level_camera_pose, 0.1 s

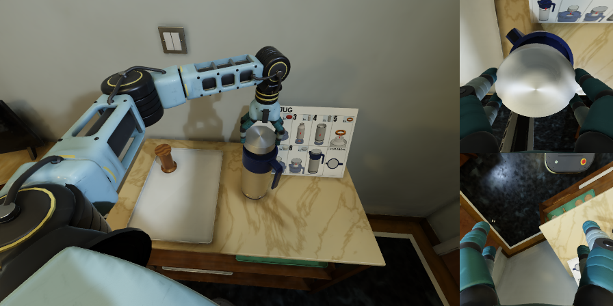R 425 320 10, 0 100 0, -83 0 56, 112, tips 19 -66 131, 19 66 131, -19 66 131, -19 -66 131. L 93 429 454, -1 100 -1, 100 0 -8, 89, tips 19 52 131, 19 -53 131, -19 -53 131, -19 52 132. Base. Head 34 48. Camera 738, 0 74 67, 100 0 0
R606580252500600500417500556112t500500500i500500500m500500500r500500500 L523607364499600499600500492089t500500500i500500500m500500500r500500500 B500500500 E500500

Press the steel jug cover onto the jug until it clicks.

L525611365500600500600500492074t500471499i500545495m500545495r500456495
